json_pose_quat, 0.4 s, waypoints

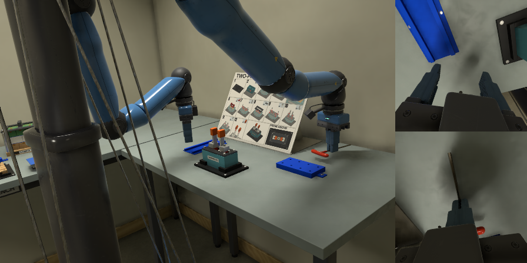R 663 -259 832, 0 0 -100, -35 -93 0, 3. L 429 196 881, 0 0 -100, -66 -75 0, 70. Base. Camera -410 -699 1238, 68 68 -27, 68 -72 -10
{"right": {"position": [0.663, -0.259, 0.832], "rotation": [0.001, -0.984, 0.180, 0.003], "gripper": 0.003}, "left": {"position": [0.429, 0.196, 0.881], "rotation": [0.002, 0.937, -0.350, -0.001], "gripper": 0.070}, "base": [0.000, 0.000, 0.000]}

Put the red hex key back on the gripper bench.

{"right": {"position": [0.663, -0.259, 0.819], "gripper": 0.000}, "base": [0.000, 0.000, 0.001]}
